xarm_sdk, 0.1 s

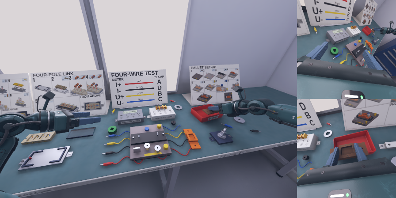R 673 -280 102, 73 38 -58, 46 -89 0, 47. L 415 311 165, 72 -56 -40, -48 -83 28, 110. Base. Camera 118 15 458, 85 14 -51, 17 -99 0
right.set_servo_cartesian([673.0, -280.3, 102.1, 179.8, -54.9, 27.6])
right.set_gripper_position(363)
left.set_servo_cartesian([415.0, 311.3, 164.9, 145.0, -60.4, 1.1])
left.set_gripper_position(850)
base.move(0.0, 0.0, 0.0)

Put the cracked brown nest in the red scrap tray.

right.set_servo_cartesian([684.9, -300.2, 97.7, 179.0, -56.8, 27.8])
right.set_gripper_position(293)
left.set_servo_cartesian([414.9, 311.4, 164.8, 145.0, -60.4, 1.1])
base.move(-0.2, 0.0, 0.0)
